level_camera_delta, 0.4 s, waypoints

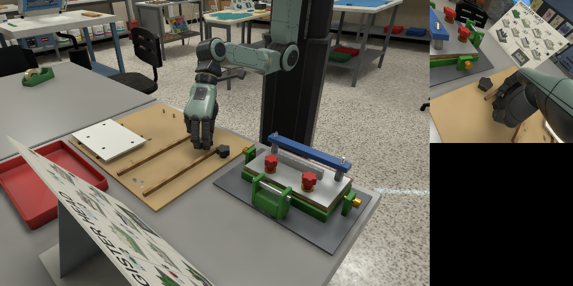R -39 451 722, 0 100 -1, -32 -1 -95, 30, tips 19 31 148, 31 79 150, 8 81 150, -14 52 67. Base. Camera 1399, -2 54 84, 100 3 0

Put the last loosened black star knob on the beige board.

R500502501500500500503t500499500i500501500m500501500r500500500 B500500500
